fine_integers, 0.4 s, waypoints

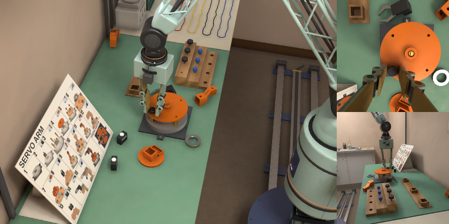R 695 19 102, 1 -1 -100, -99 14 -1, 34. Base. Camera 419 1253 1339, 12 -70 -71, -98 -21 4
69526,1940,10197,-20549,23721,-260,3351,0,0,0

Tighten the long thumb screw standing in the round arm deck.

69427,1946,10242,-27117,15834,-248,3351,4,16,10
